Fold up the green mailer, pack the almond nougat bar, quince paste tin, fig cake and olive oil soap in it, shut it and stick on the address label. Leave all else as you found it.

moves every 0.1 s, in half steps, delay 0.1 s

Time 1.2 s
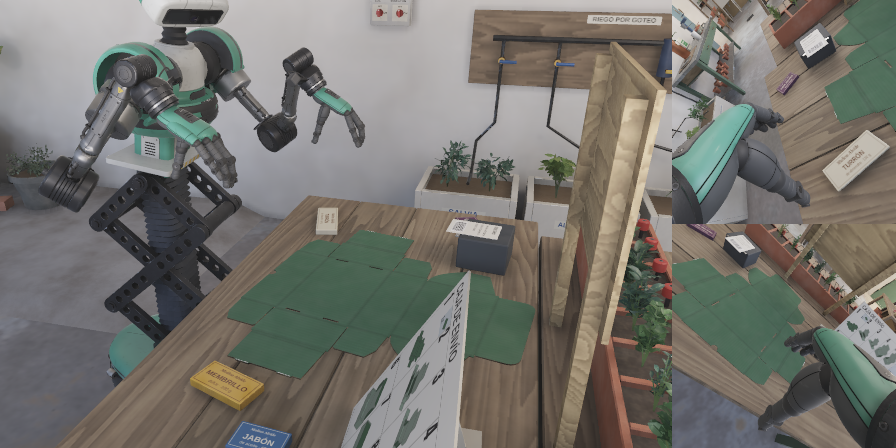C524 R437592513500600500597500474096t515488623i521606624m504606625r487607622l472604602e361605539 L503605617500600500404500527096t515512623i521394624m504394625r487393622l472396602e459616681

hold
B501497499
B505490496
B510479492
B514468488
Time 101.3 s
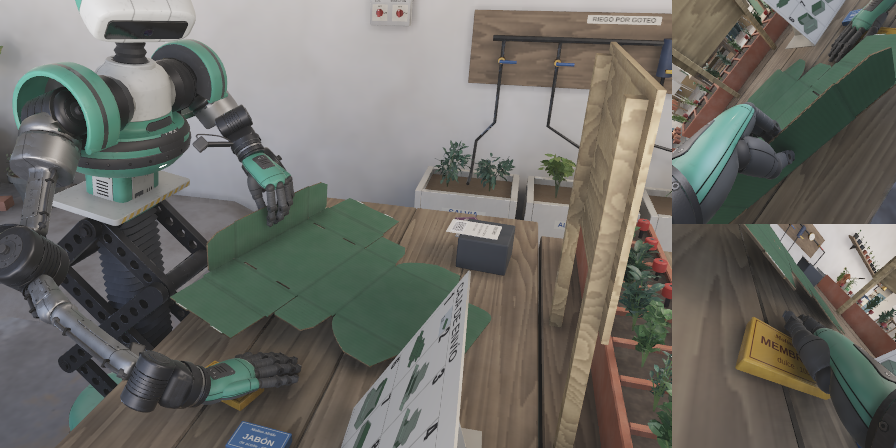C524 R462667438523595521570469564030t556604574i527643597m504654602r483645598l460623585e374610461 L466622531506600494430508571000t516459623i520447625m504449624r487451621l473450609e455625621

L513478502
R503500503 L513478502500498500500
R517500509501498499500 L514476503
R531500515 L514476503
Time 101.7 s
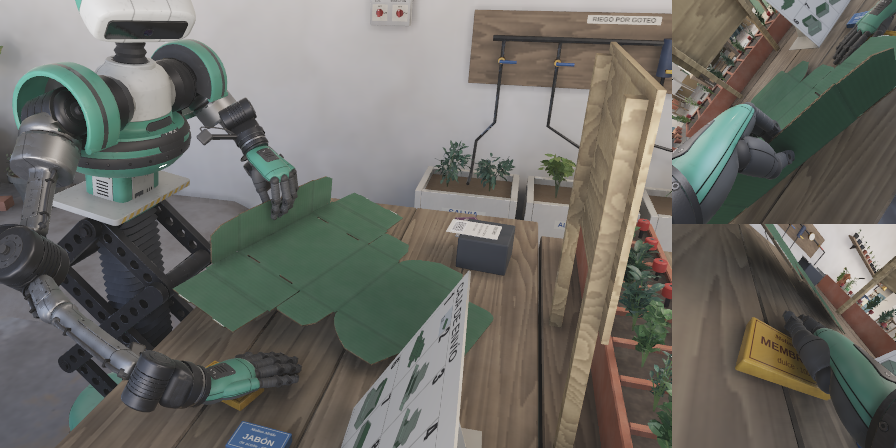C524 R462667439523595521570469564030t556604574i527643597m504654602r483645598l460623585e375610461 L468618531506600494430508571000t516459623i520447625m504449624r487450621l473450609e456624619

R541500519500496497500 L514478503
R541498519 L511480503
R541498519500496500500 L507488502
R538500519500496500500
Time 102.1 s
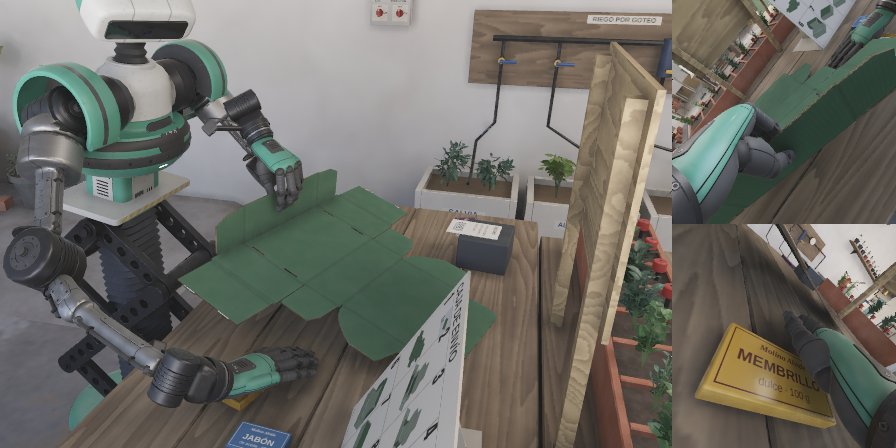C524 R471667442524595522568468566030t556604574i527643597m504654602r483645598l460623585e381611463 L471614532506600494430508571000t516459623i520447625m504449624r487450621l473450609e458622617

R536500523501496499500 L500498500
R533500526501498499500
R531500529501498499500 Lt500470485l500501500
R529502530501498499500
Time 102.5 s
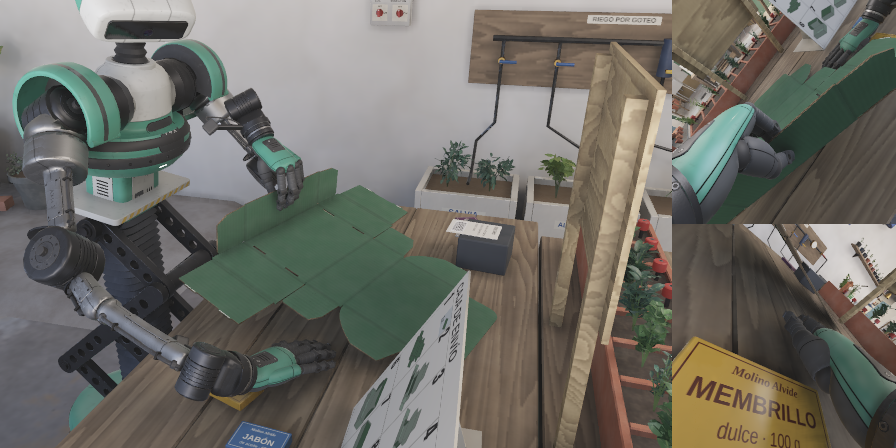C524 R478667447523594524566467567030t556604574i527643597m504654602r483645598l460623585e388611464 L471614532506600494430508571000t516459623i520447625m504449624r487450621l473450609e458622617

R529500530
R529500533501498499500
R528500534
R526502533503498497500
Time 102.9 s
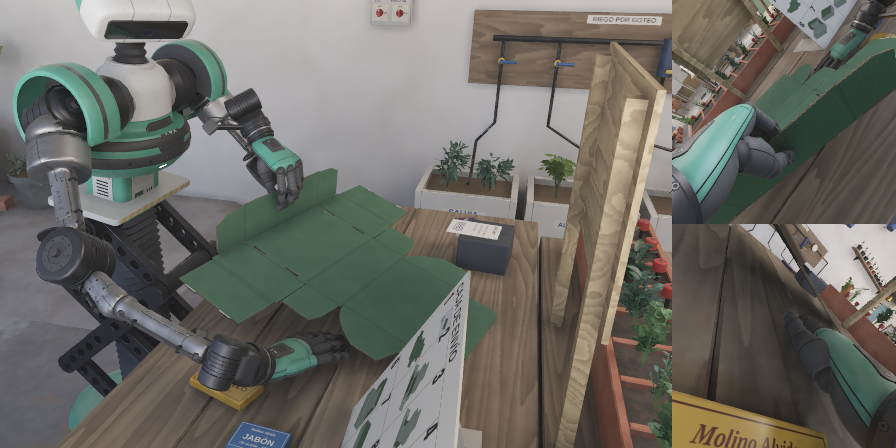C524 R484667454524594525565465568030t556604574i527643597m504654602r483645598l460623585e392612467 L471614532506600494430508571000t515459623i520447625m504449624r487450621l472450609e458622617

R526502533501498496500
R526502530500498497500e514500506
R518502522
hold
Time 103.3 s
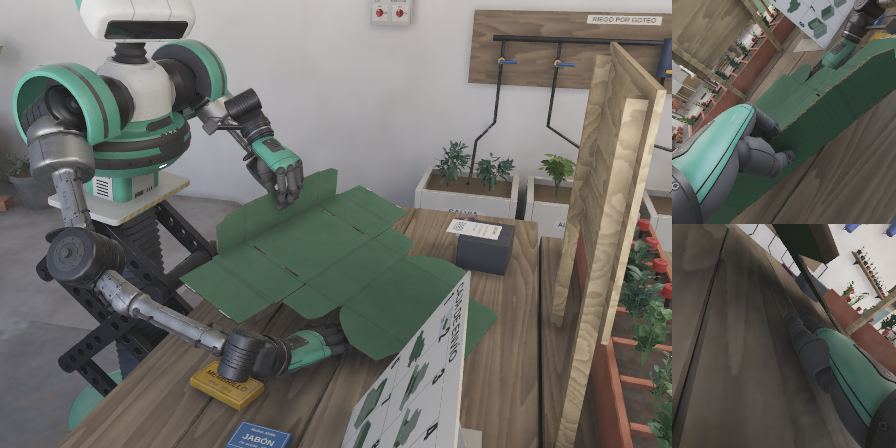C524 R490668461525593526563464569030t556604574i527643597m504654602r483645598l460623585e395613469 L471614532506600494430508571000t515459623i520447625m504449624r487450621l472450609e458622617

hold
hold
L497516503500498500500
L494532503r501502500l501502500
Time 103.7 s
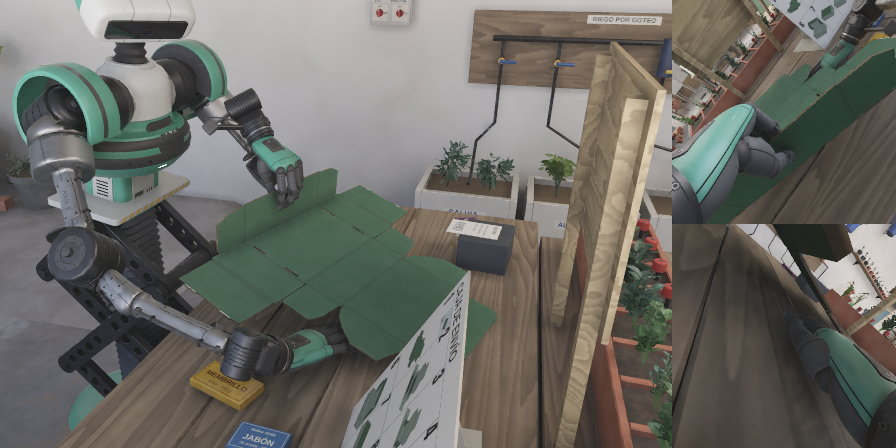C524 R490668461525593526563464569030t556604574i527643597m504654602r483645598l460623585e395613469 L471614532506600494430508571000t515459623i520447625m504449624r487450621l472450609e458622617

L493540504
L494540503
L496542504
L496544504
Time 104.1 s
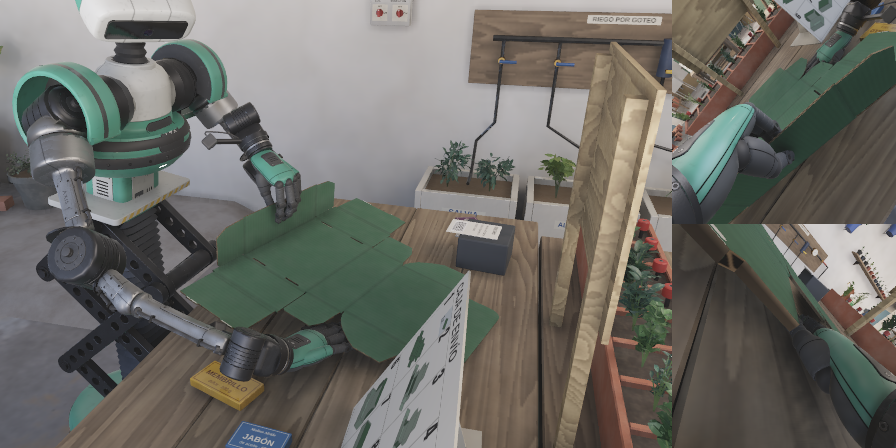C524 R490668461525593526563464569030t556604574i527643597m504654602r483645598l460623585e395613469 L470621532506600494429508570000t515459624i520447625m504449624r488450622l473451609e455625622

L493544504
L493542504
L496540504t500471485i499522489r500503499l500500499
L496542504
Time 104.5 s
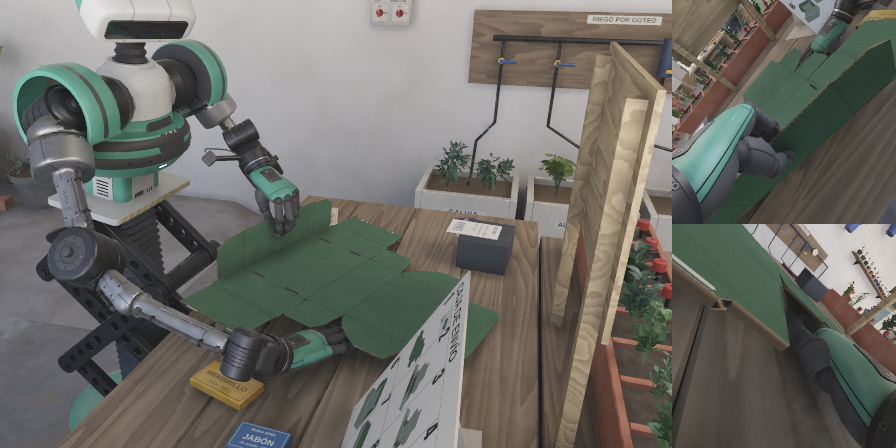C524 R490668461525593526563464569030t556604574i527643597m504654602r483645598l460623585e395613469 L469632533506600494429508570000t515459624i520447625m504449625r488450622l473452609e452627627

L496542504e491502525
Rr499501499 L496540504i498520490
L496534504
L497526503
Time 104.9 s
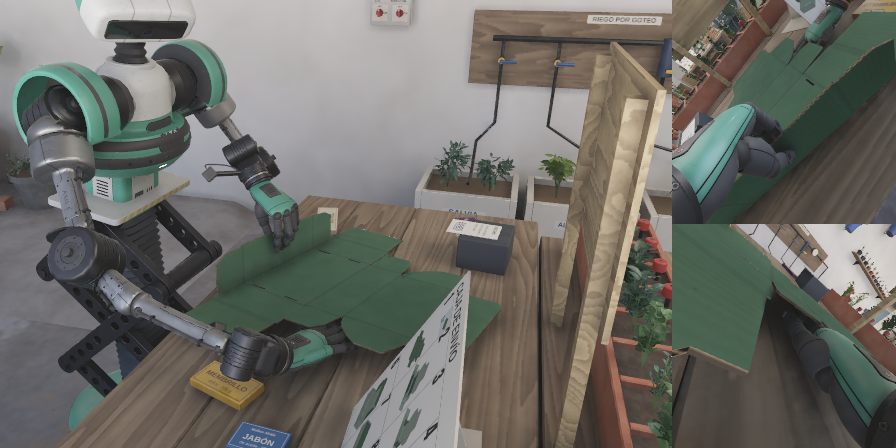C524 R490668461525593526563464569030t556604574i527643597m504654602r483645597l460623585e395613469 L468639534506600494429508570000t516460624i521447625m504449624r487451622l473452608e449628632

L497518500
L497516500
Rr500499501 L499510501
Li499521489l500499501
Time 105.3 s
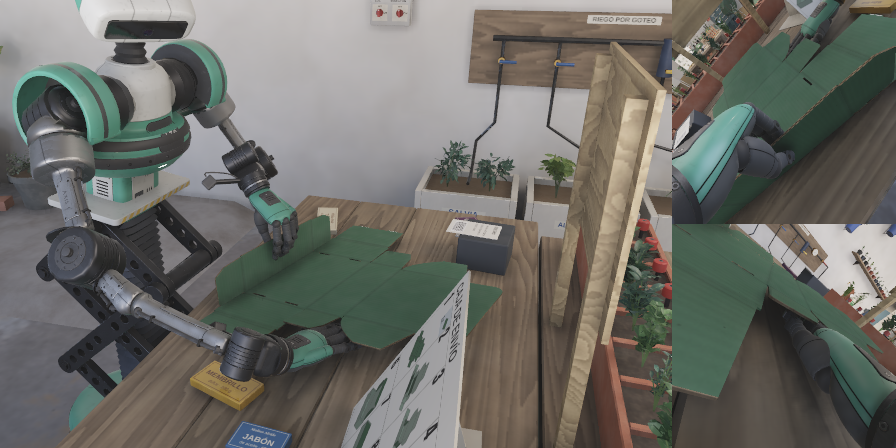C524 R490668461525593526563464569030t556604574i527643597m504654602r482645597l460623585e395613469 L468644534506600494429508570000t515460624i521447625m504449624r487451622l473452608e448628634

hold
hold
Rr501500499 Lt499485494i500511496m501504498r500501500
Rr501501499 Lt501500500i501500500m500501500r500501500l500501499
Ri500500499 Lt500501500i500499500m500499500r500499500l500499499
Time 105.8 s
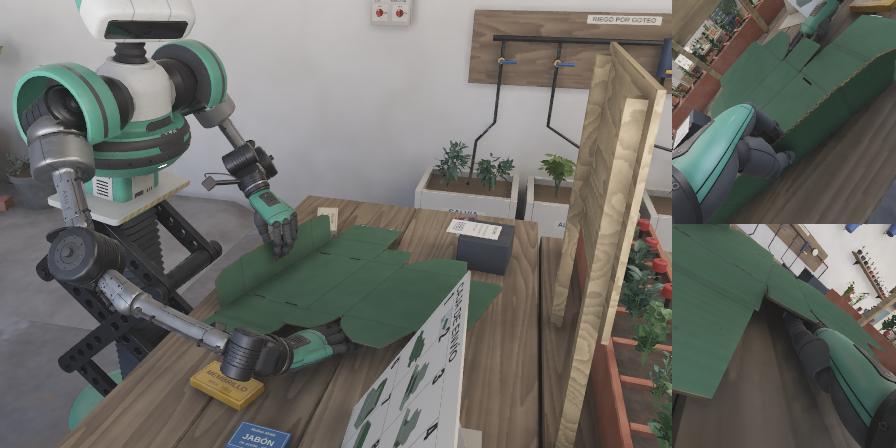C524 R490668461525593526563464569030t556604574i527643597m504654602r482644598l460623585e395613469 L468644534506600494429508570000t515460624i520447625m504449624r487451622l473451609e447628635

Lt500501500i500498500m500498500r500498500l500498500
Lt499501500i500498500m500497500r500497500l500497500
Ri500499501 Lt499501499i500497500m500497500r500496500l500497500
Lt499508500i500491500m500490501r500486501l499489500
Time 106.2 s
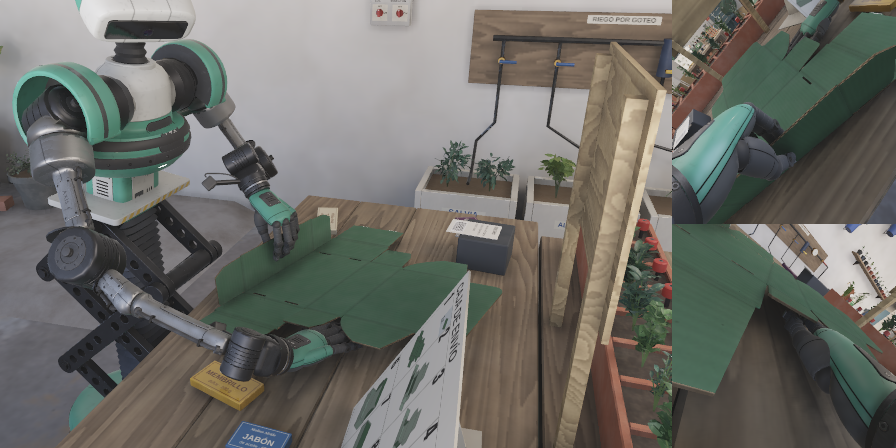C524 R490668461525593526563464569030t556604574i527643597m504654602r483645597l460623585e395613469 L468644534506600494429508570003t516463624i521444625m504446625r487449622l473449608e447628635

Rr499499501 Lt500513500i500487500m500487500r500484500l499481501
Ri500501499 Lt500517500i500483500m500482500r500481500l499482501
Ri500500501 Lt500518500i500483500m500486500r500483499l500481501
Lt500518500i500483500m500483501r500482499l499480500
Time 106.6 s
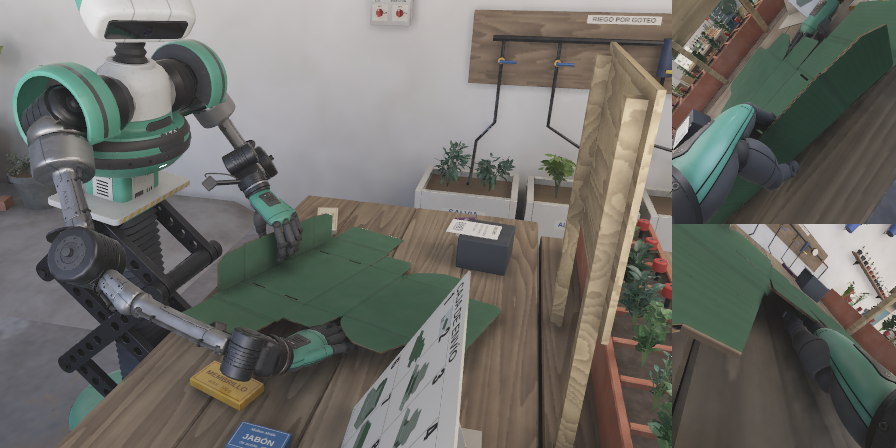C524 R490668461525593526563464569029t556604574i526642597m504654602r482644598l460623585e395613469 L468644534506600494429508570034t515478624i521428625m504429625r487429622l471429609e447628635

Ri500501500 Lt500518500i500483500m500482500r501485500l500481498
Lt500518500i500483500m500480500r500483500l501484496
Rr500501499 Lt500517500i500484500m500481500r500482500l502487494
Ri500501498 Lt500512499i500491500m500486500r500488499l501490495
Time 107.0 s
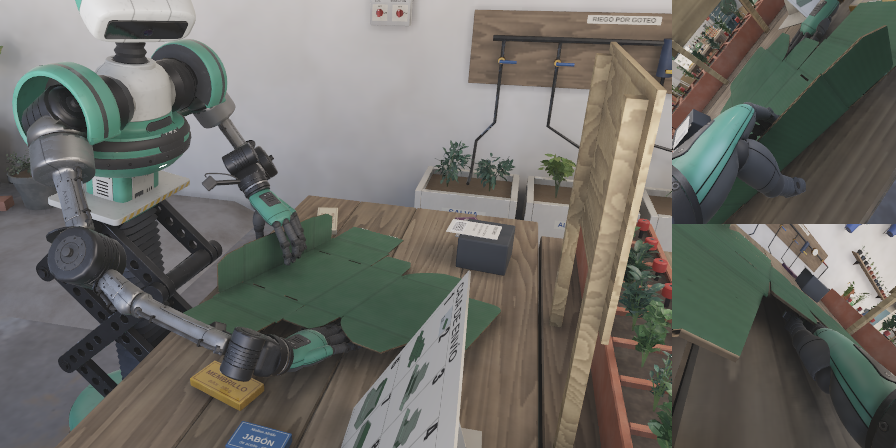C524 R490668461525593526563464569030t556604574i527644597m504654602r482644598l460623585e395613469 L468644534506600494429508570074t515498624i521408626m504409625r488410622l471407608e447628635

Lt500506499i500494499r500492499
Lr500496500
Ri500501498
hold
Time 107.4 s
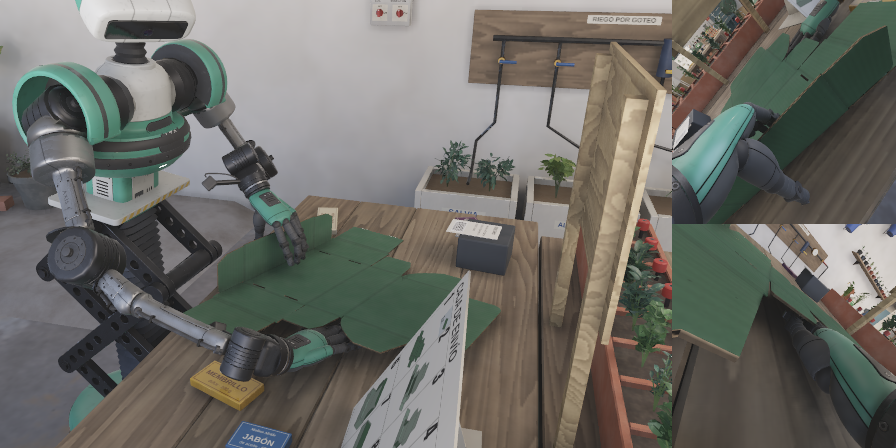C524 R490668461525593526563464569029t556604574i526642599m504654602r482645597l460623585e395613469 L468644534506600494429508570096t515510624i521396625m504396625r487396621l473399604e447628635

Rr501500500
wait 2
L503510494503492503500
L506518489504484504500
L507522487506482506500
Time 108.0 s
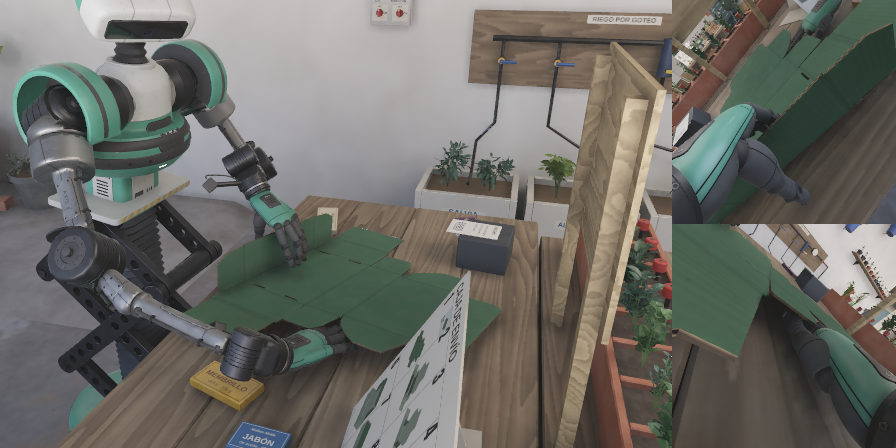C524 R490668461525593526563464569029t556604574i526641600m504654602r483645597l460623585e395613469 L468646534505600496427506568096t515510623i521396625m504396625r487395622l473399604e447629634

L509522489506484506500
Rr499500500 L506520492504488504500
L501518496504492504500
L501516499503494503500
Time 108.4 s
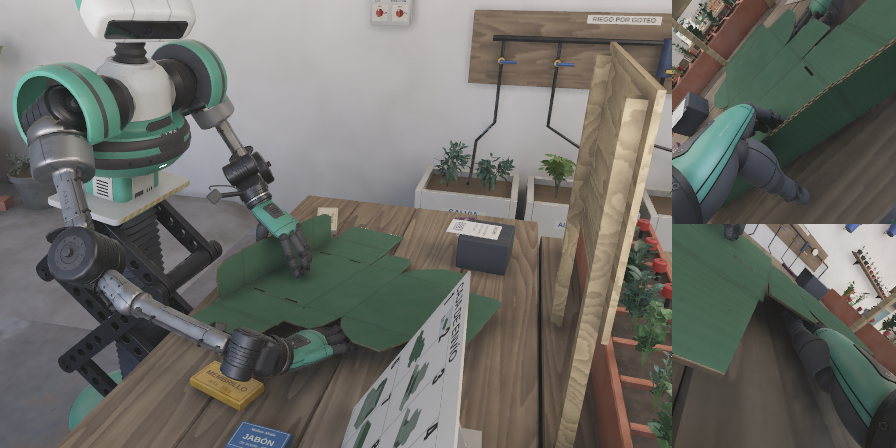C524 R490668461525593526563464569029t556604574i526641600m504653602r483645597l460623585e395613469 L469650531501600500420501560096t515510623i521396625m504396625r487395622l473399604e446630628

L503516497501496504500
Ri501503496 L503518497
Ri501503495 L501518499503498503500
Ri501503495 L500516500503498503500
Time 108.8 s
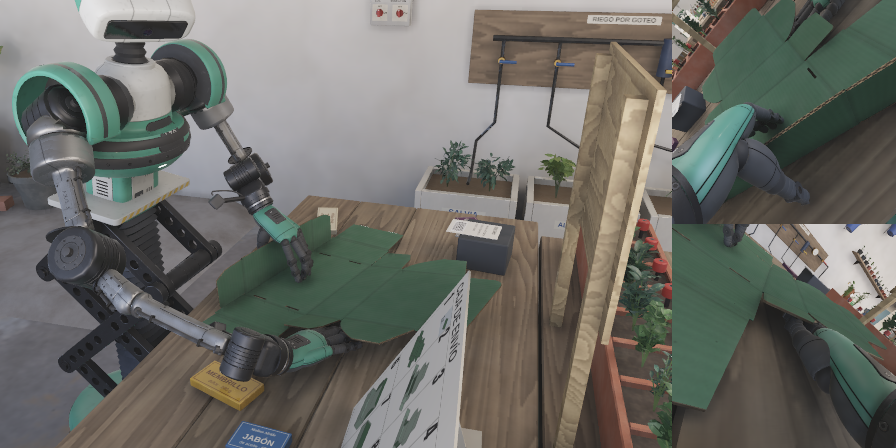C524 R490668461525593526563464569028t556604574i526641600m504652603r482645597l460623585e395613469 L470653531500600500418500558096t515510623i521396625m504397625r487395622l473399604e445631627

Rt499501500i501503494m500501498
Ri501503494
Ri501503494m500502497
Rt500500499i501503493m500502498
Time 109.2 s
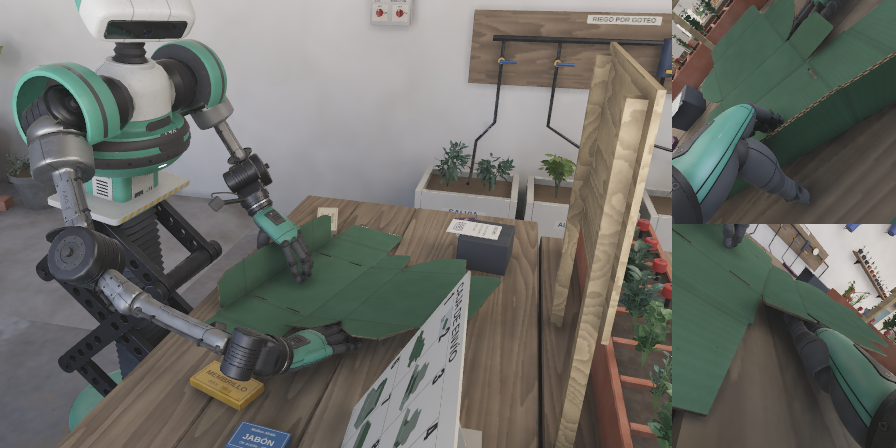C524 R490668461525593526563464569028t555604575i527642599m504652603r482645597l460623585e395613469 L470653531500600500418500557096t515510623i521396625m504396625r487395622l473399604e445631626

R503494500t501500499i501504492 Lm501499501
R520486506499494501500i500503494m500502498
R537476512497490503500t500500501i500502497m500502498
R535458516494490506500 L499512501
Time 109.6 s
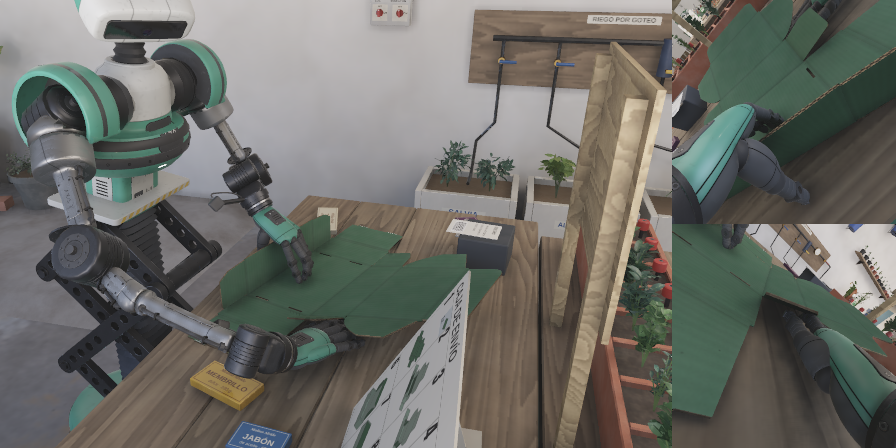C524 R492667461523594525562465570030t556604574i526644594m504653602r482645597l460623585e397612469 L470653531501600500418501557096t515510624i521396625m503393624r487395622l473399604e445631626

R519446517493494507500 Lm503503502
R503438514489494508500t501500500i503505494 L494514503m503505503
R487438512489494508500i503505494 Lm504508503
R481440515487492510500m501501499 Lm505510503
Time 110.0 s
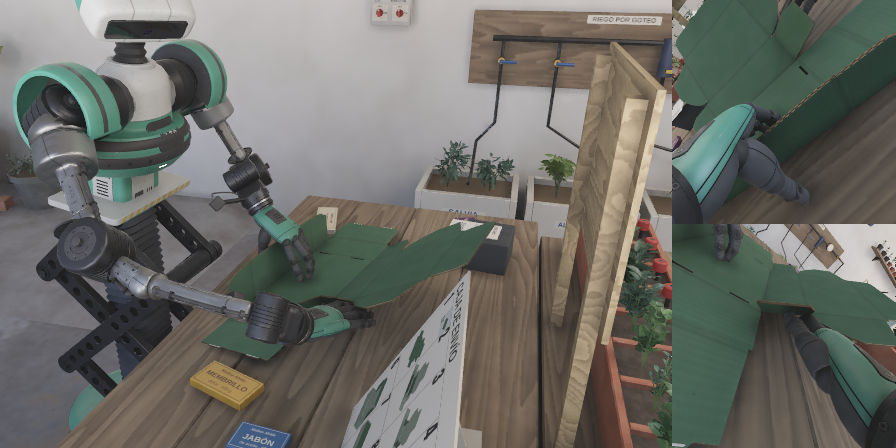C524 R495657463517597520561474575030t556603575i525642596m504654601r482645597l460623585e401609468 L471653531502600499417502556096t515510624i521396625m501388624r487395622l473399604e445631627

R478448518489492508500t499501499i504505494m501500500 Lm505512503
R487466515494494506500i505505495m500499500 Lm506513504
R496484510m499499501 L492518500m506515504
Rt501500499i504505495 Lm506516504
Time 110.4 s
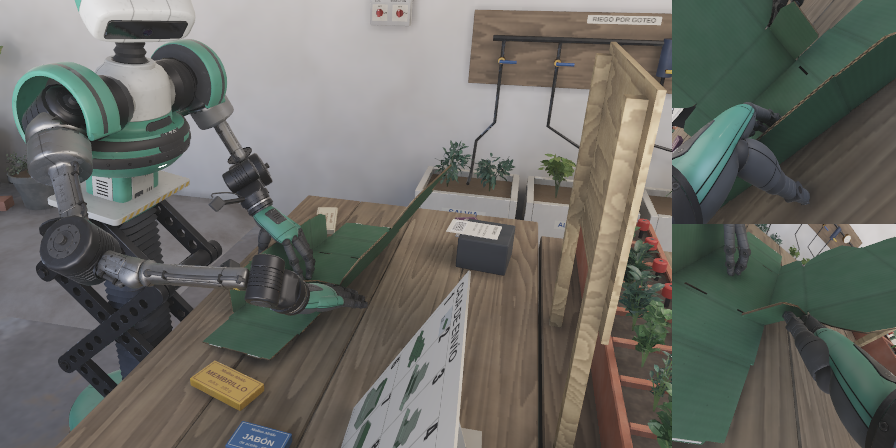C524 R491649465511599513560483578028t556604575i526641599m505654602r482645597l460623585e396607464 L471653531503600499417503556096t515510624i521396625m501389624r487395622l472399604e445631627

R501494507i504505495 Lm506517503
Rt500500499 Lm505516502
Ri503505494 Lm505515502
Ri502504495m501500500
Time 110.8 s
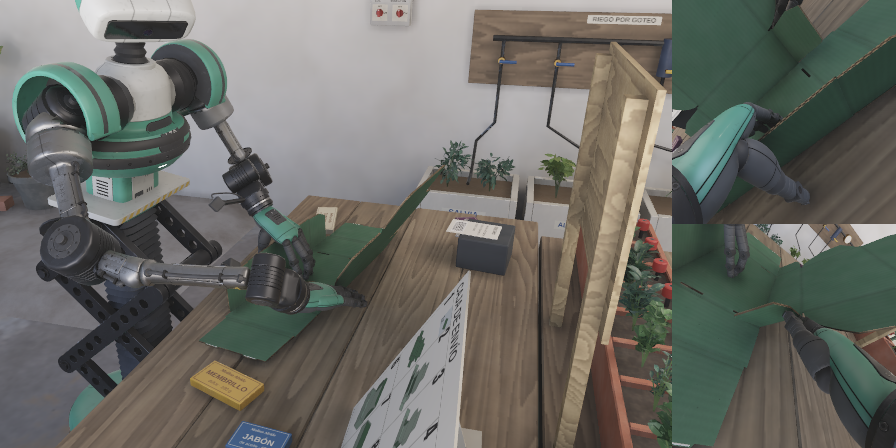C524 R491649465510599513559483579029t556604574i528642599m504654602r482645597l460623585e396607464 L471653531502600499417502556096t515510624i521396625m504395625r487395622l472399604e445631627

Rt508495501i501500500m500500501
Rt515489503i500501500
Rt525482503m499500500
Rt528479501 Lm502511502
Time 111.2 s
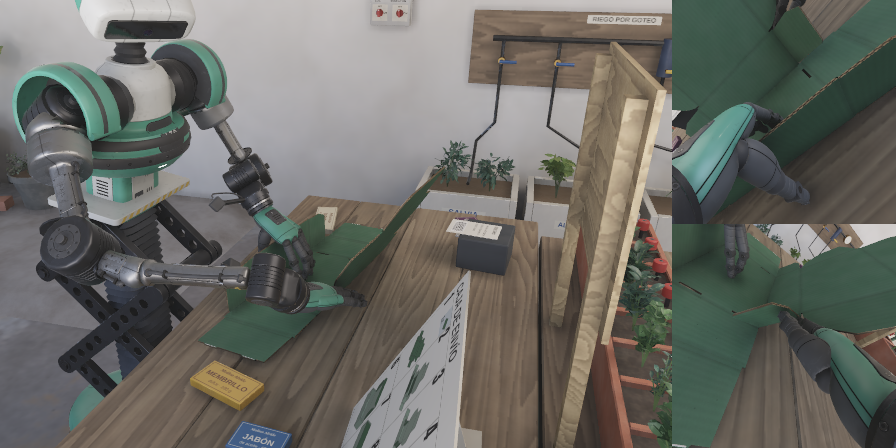C524 R491649465510599514559483579035t565597577i528640602m504653603r482645597l460623585e396607464 L471653531502600499417502556096t515510624i521396625m506397625r487395622l472398604e445631627

Rt529477494
Rt524478490i501503496 Lm501510502
Rt517483488 Lm501509502
Rt503494500i501504495
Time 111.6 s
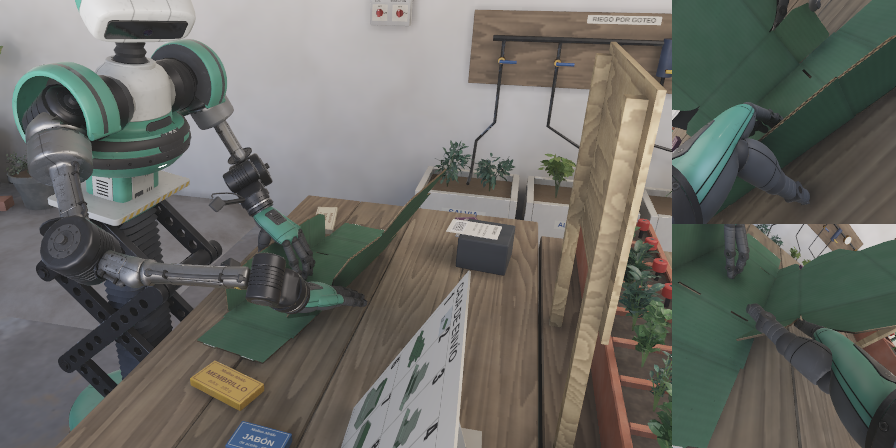C524 R491649466510599514559483579060t599570570i528638603m503653603r482645597l460623585e396607464 L470653531502600500417502556096t515510624i521396625m506398625r487395622l472398604e445631627

Rt498496507i501506493m500499500 Lm501508502
Rt510473501
Rt513471498i501506493 Lm500508502
Rt511473495i501505494m500501499 L494514503m500507502
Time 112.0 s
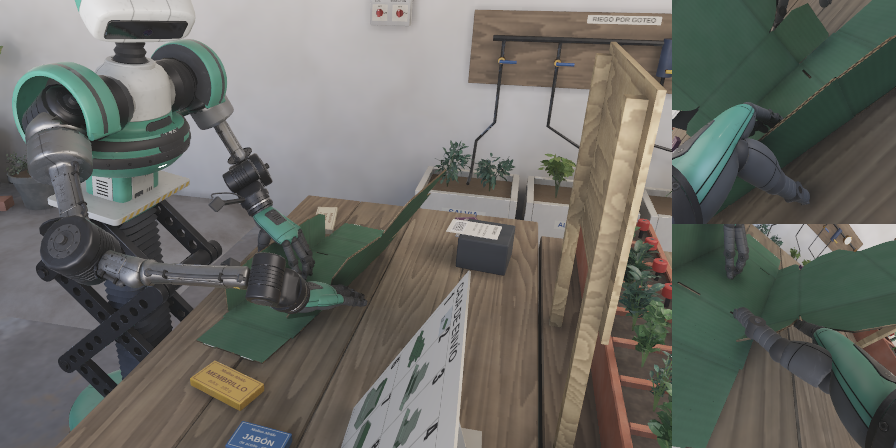C524 R491649466511598514559483579078t607551572i528638603m503651604r482645597l460623585e396607464 L470653531502600500417502556096t515510624i521396625m505397626r487395622l472398604e445631627

Rt505484496
hold
R494502506i501506494 Lm501506502
R487506510
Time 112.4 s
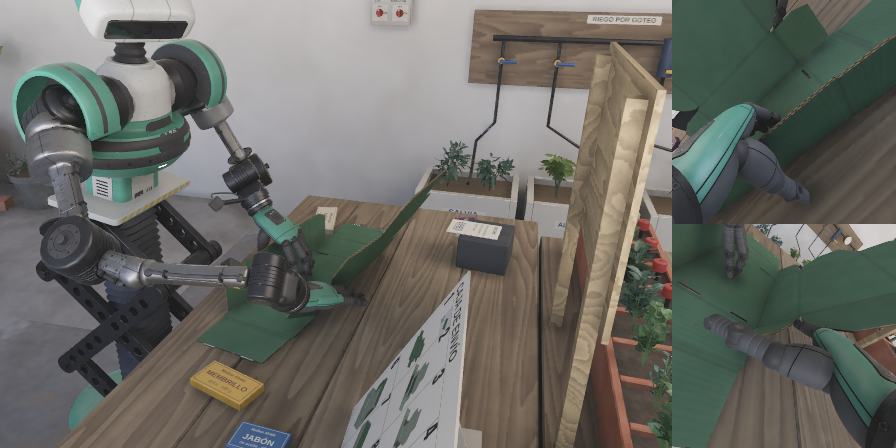C524 R491649466511598514559483579096t615531567i528638604m503652603r482645597l460623585e396607464 L470653531502600500418502557096t515510624i521396625m504397626r487395622l472398604e445631627

R484502515500498500500i501504496m501502499
R488494520500496500500 Lm501505501
R491492525500494500500
R491492528500494500500 Lm501504501
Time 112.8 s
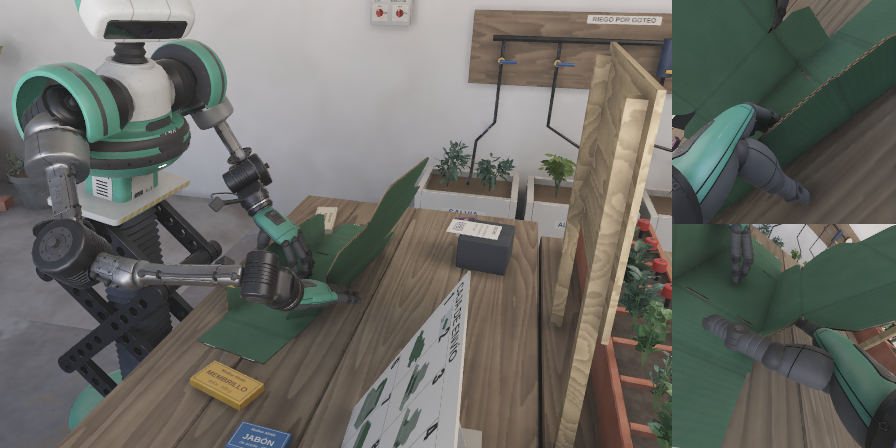C524 R488649468511598514558483579096t615529567i524638603m504654602r482645597l460623585e393608463 L470653531501600500418501557096t515510624i521396625m504398626r487395622l472398604e445631627

R492492530500494500500
R492494530500494500500 Lm502500501
R494494528500494500500 Lm503499501
R494492528 Lm503498501
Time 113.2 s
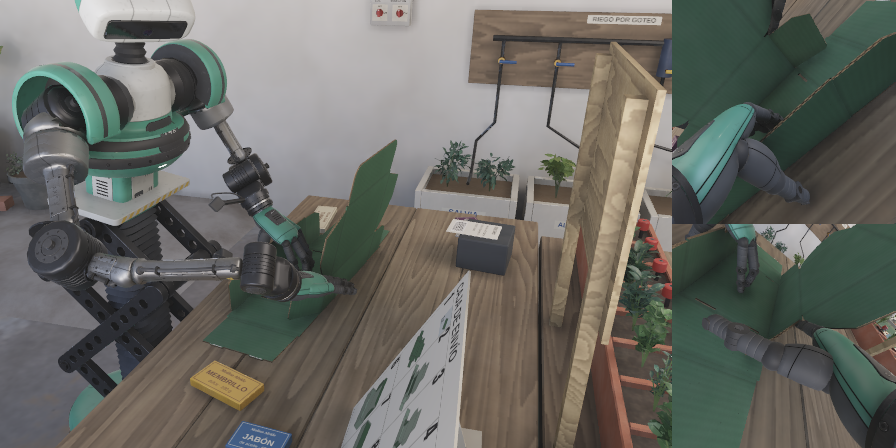C524 R487647473511598514556482581096t615529567i523638604m504654602r482645597l460623585e391609463 L470653531501600500417501556096t515510624i521396625m503401626r487395622l472398604e445631627

Lm503497501
R497496511500496500500 Lm504497501
Lm504497501
Lm504496501
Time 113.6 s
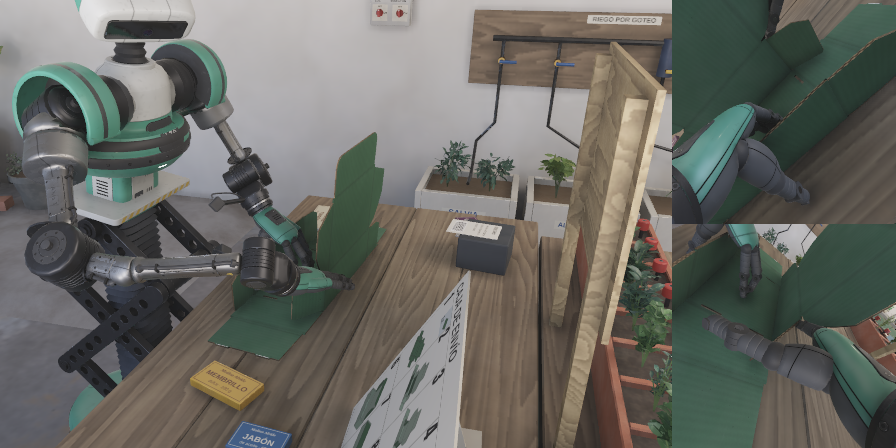C524 R486647475510598514556483581096t615529567i523638604m504654602r482645597l460623585e390609463 L470653531501600500417501556096t515510624i521396625m503399625r487395622l472398604e445631627

Lm504496501
R503498506501496501500 Lm504496501
R507498504503488506500 Lm503496501
R513500502505478511500 Lm503496501
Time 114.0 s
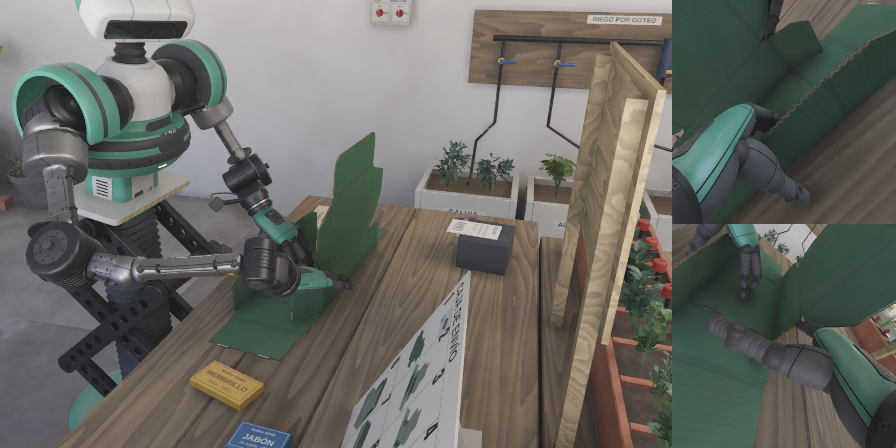C524 R486647475509598515555483582096t615529567i523638604m504654602r482645597l460623585e390609463 L470653531501600500417501556096t515510624i521396625m504397626r487395622l472398604e444631627

R516500499507474513500
R516502499507474513500
R514502500508474514500 Lm503497500
R514502503508474514500
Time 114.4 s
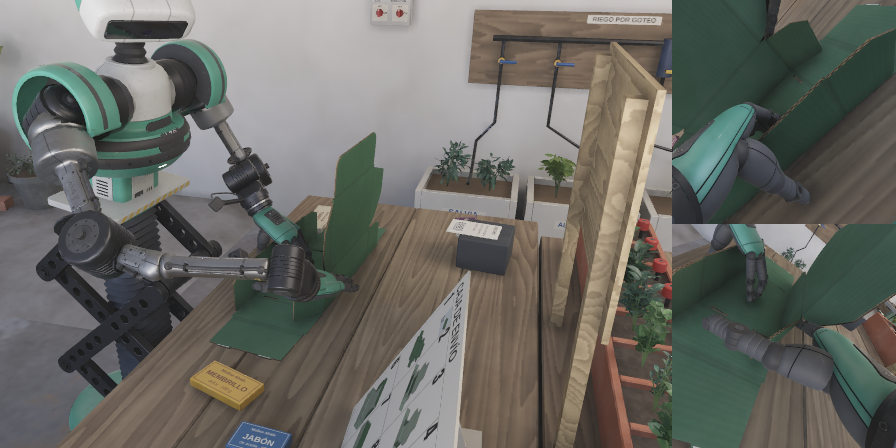C524 R489647475498598520543483589096t615529567i523638603m504654602r482645597l460623585e402605466 L470653531501600500417501556096t515510624i521396625m504396626r487395622l472398604e444631627

R515500513505478511500
R515498524501486507500
R510496521500492503500 Lm502499501
hold
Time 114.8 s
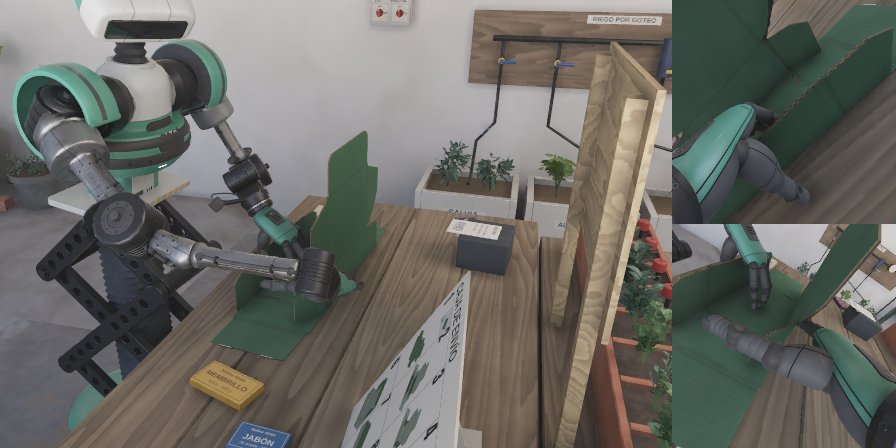C524 R492647478489597523534482592096t615529567i524640601m504654602r482645597l460623585e415599471 L470653531501600500417501556096t515510624i521396625m505394625r487395622l472398604e444631627

Lm501500501
Lm501501501
R499504501
R504504510499500499500 Lm501501501
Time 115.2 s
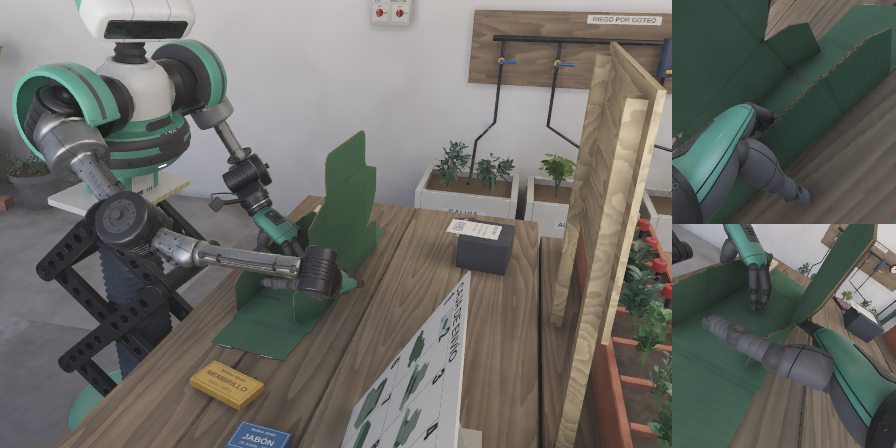C524 R492647478489597523534482592096t615529567i524640601m504654602r482645597l460623585e416599472 L470653531501600500417501556096t515510624i521396625m504394625r487395622l472398604e444631627

R508506520499500496500 Lm501502501
R512506524499500496500
R514506523499502496500 Lm501503501
R507504516
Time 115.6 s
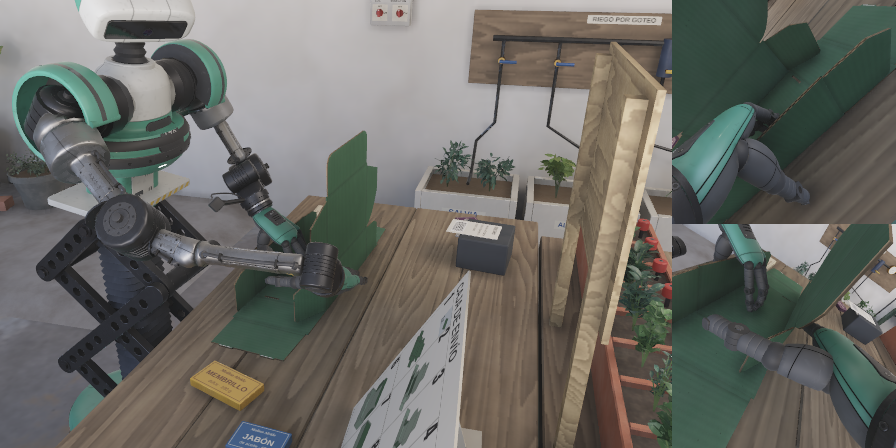C524 R494647481491597522534482592096t615529567i525641600m504654602r482645597l460623585e416601472 L470653531501600500418501557096t515510624i521396625m504394625r487395622l472398604e444631627

R501504507
Lm501504501
hold
Rt499492503
Rt493494509 Lm502505502
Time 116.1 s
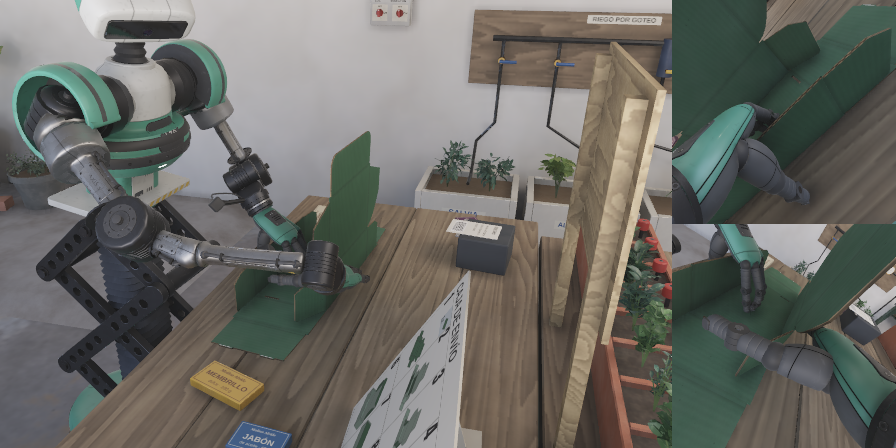C524 R495648483493597522535482592096t615529567i526641600m504654602r482645597l460623585e415601473 L470653531501600500418501557096t515510624i521396625m504394625r487395622l472398604e445631627

Rt490508514
Rt487523514
Rt488525509 Lm501505502
Lm501506502
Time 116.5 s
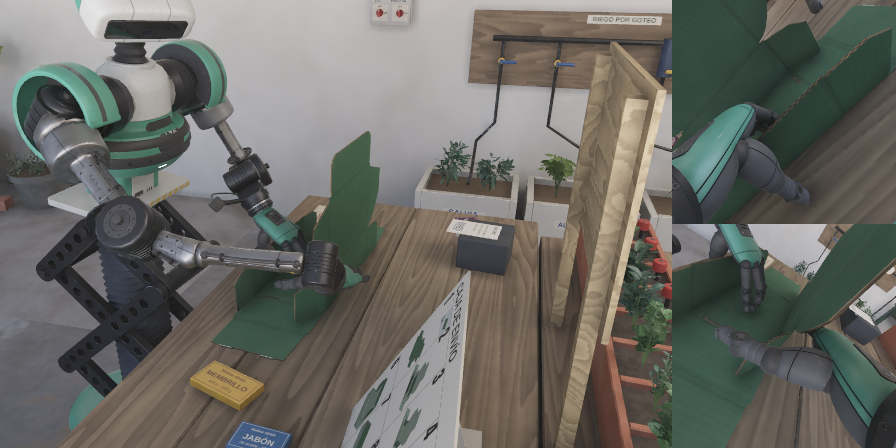C524 R495648483493597522535482592093t604540583i526641600m504654602r482645597l460623585e415602473 L470653531501600500418501557096t515510624i521396625m504394625r487395622l472398604e445631627

hold
hold
Lm501506502
Lm501507502
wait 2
R497494503
R493484504497500497500
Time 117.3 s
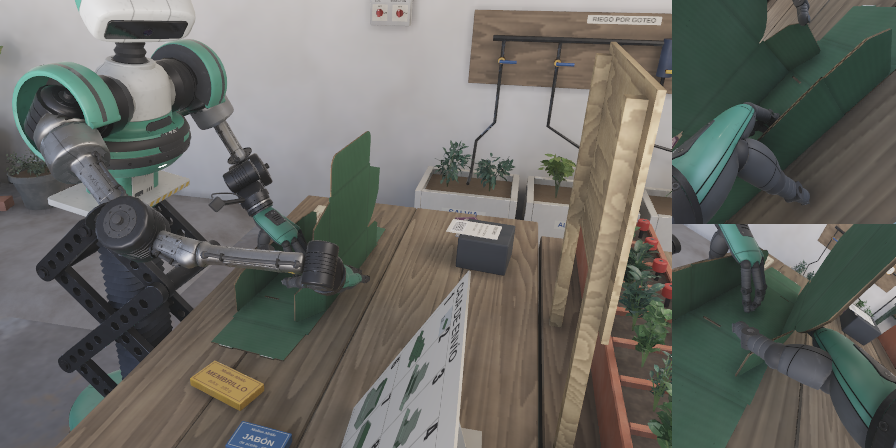C524 R495648483493597522535482592081t597551585i526641600m504654602r482645597l460623585e415602473 L470653531501600500418501557096t515510624i521396625m504395625r487395622l472398604e445631627

R490478504 Lm501507501
R486480505497500494500
R484482507499500493500e466508480 Lm501507501
R480486508499502493500 Lm501506502
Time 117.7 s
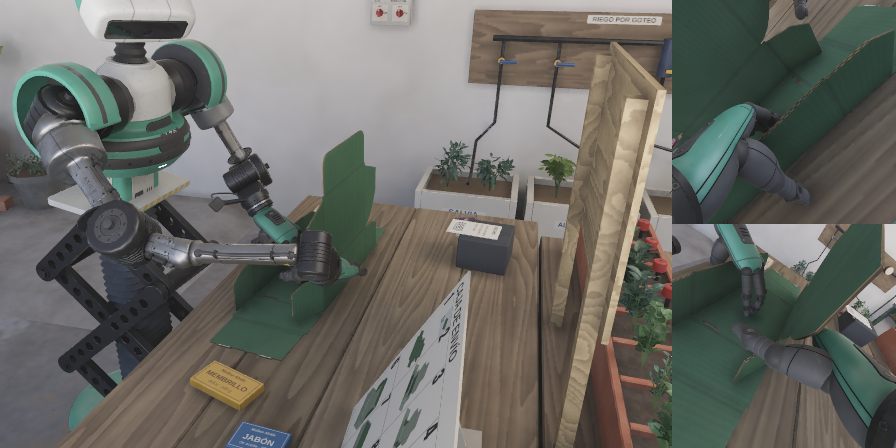C524 R494644484495598520535483592081t597551585i525641601m504654602r482645597l460623585e411603470 L470653531501600500418501557096t515510624i521396625m504396625r487395622l472398604e445631627

R477492508497502491500
R476496509497502491500 Lm500503502
R483498508499500493500 Lm500500501
Lm499498501
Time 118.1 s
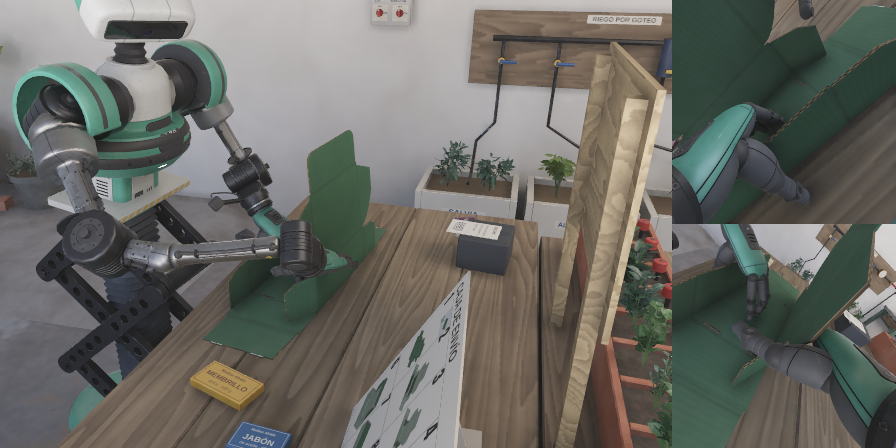C524 R490642485501598518537483591081t597551585i523640601m504654602r482645597l460623585e403606466 L470653531501600500418501557096t515510624i521396625m505402626r487395622l472398604e445631627

Lm499497501
Lm499496501
Lm499494501
Lt502491501
Lt503480502
